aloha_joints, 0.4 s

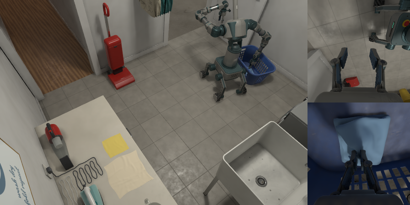R joints 19 59 -73 65 -108 2 -67, 105 -492 95, 1 9 -100, -97 24 1, 7. L joints 124 12 -69 114 100 -108 13, 434 -23 737, -1 -1 -100, -100 0 1, 54. Torso joints 16. Base. Camera -1664 1551 2310, 57 -19 -80, -31 -95 0
[2.158, 0.217, -1.212, 1.987, 1.747, -1.884, 0.232, 0.57, 0.340, 1.022, -1.280, 1.133, -1.878, 0.026, -1.174, 0.07, 0.016, 0.000, 0.000, 0.000]

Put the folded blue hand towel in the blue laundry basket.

[2.158, 0.217, -1.211, 1.988, 1.748, -1.884, 0.232, 0.57, 0.647, 0.916, -1.819, 0.902, -1.849, -0.129, -0.857, 0.07, 0.016, 0.000, 0.000, 0.000]
